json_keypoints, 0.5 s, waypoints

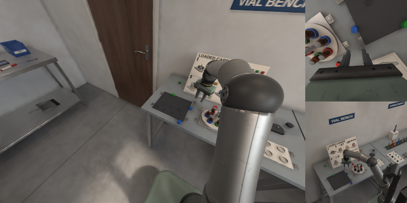R 588 165 71, -1 0 -100, 40 92 0, 35. Base. Camera 2 191 557, 60 35 -72, 50 -86 0
{"arm": {"points": [588.6, 165.1, 191.3, 577.1, 139.6, 71.5, 598.8, 189.9, 71.2]}, "base": [0.0, 0.0, 0.000]}

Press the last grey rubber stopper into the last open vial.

{"arm": {"points": [605.5, 179.7, 155.9, 591.8, 156.7, 35.8, 619.9, 203.7, 36.1]}, "base": [0.0, -0.2, 0.000]}
